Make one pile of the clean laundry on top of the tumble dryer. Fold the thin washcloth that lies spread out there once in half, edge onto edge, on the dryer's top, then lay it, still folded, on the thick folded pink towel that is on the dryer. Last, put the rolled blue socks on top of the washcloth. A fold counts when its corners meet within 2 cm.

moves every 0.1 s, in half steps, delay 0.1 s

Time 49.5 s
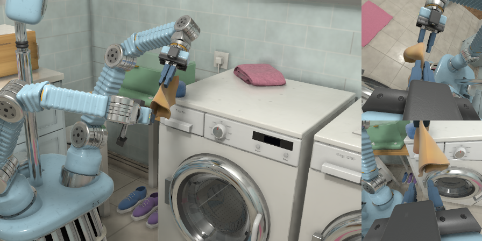C521 R476628578527543586595501469028e382604547 L487605596466569436406482530008e444600667

R496494493499500499503
hold
hold
hold
hold
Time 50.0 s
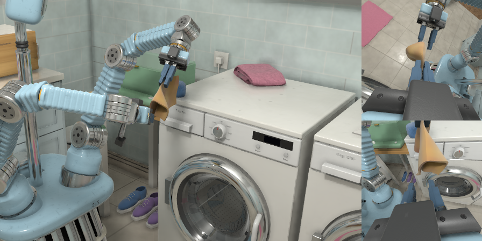C521 R475627577527544586595500470031e381604547 L487605596466569436406482530008e444600667

hold
hold
hold
hold
hold
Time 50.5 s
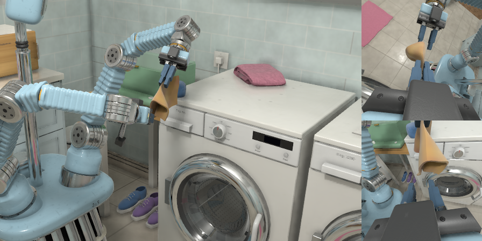C521 R475627577527544586595500470031e381605547 L487605596466569436406482530008e444600667

hold
hold
hold
hold
hold
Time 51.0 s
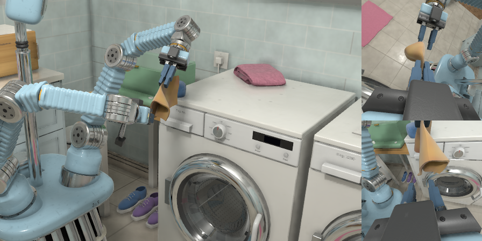C521 R475627577527544586595500470031e381605547 L487605596466569436406482530008e444600667

hold
hold
hold
hold
hold
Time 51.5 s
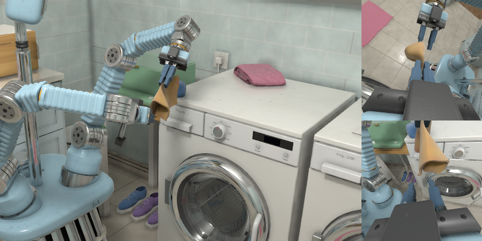C521 R475627577527544586595500470031e381605547 L487605596466569436406482530008e444600667

hold
R496502507510506513500
R495506513521512527500
R494508514526516536500
R495510515529518539500
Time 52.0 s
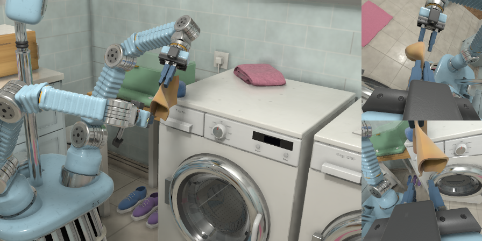C521 R475629579527537589591520464031e381604546 L487605596466569436406482530008e444600667

R495512518529518542500
R498512521527516540500e501498507
R501512527522512532500
R505510534514506520500
R508510537505502509500
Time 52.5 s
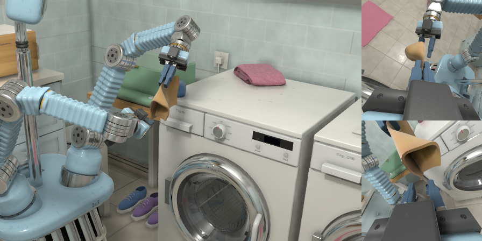C521 R475633585529526592574555461031e381604548 L487605596466569436406482530008e444600667

R509508538
R508506537
R508506534501500499484
R505502520
hold
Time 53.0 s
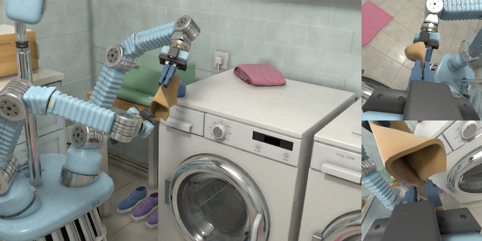C521 R478635594528525592574556462018e383604550 L487605596466569436406482530008e444600667

hold
R497498500499500499493
R497498500500500500493
hold
hold
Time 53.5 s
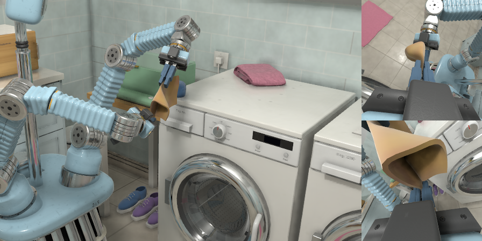C521 R478635594529525592574556462007e383604550 L487605596466569436406482530008e444600667

hold
hold
hold
hold
hold
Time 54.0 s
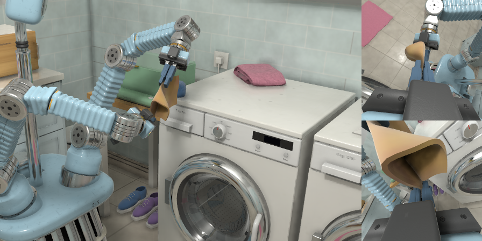C521 R478635594529525592574556462007e383604550 L487605596466569436406482530008e444600667

hold
hold
hold
hold
hold
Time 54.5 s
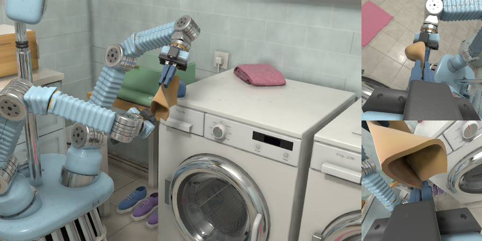C521 R478635594529525592574556462007e383604550 L487605596466569436406482530008e444600667

hold
hold
hold
hold
hold
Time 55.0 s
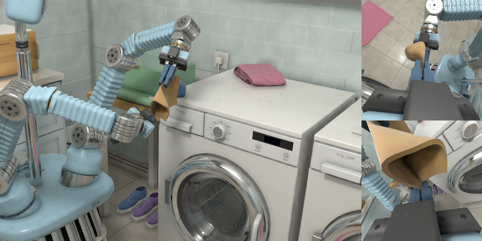C521 R478635594529525592574556462007e383604550 L487605596466569436406482530008e444600667

hold
hold
hold
hold
hold
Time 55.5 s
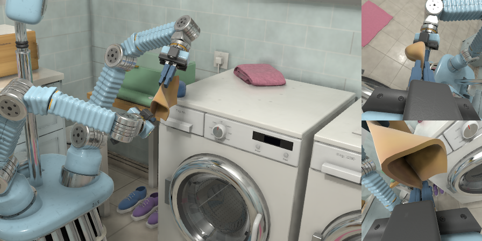C521 R478635594529525592574556462007e383604550 L487605596466569436406482530008e444600667

hold
hold
hold
hold
hold
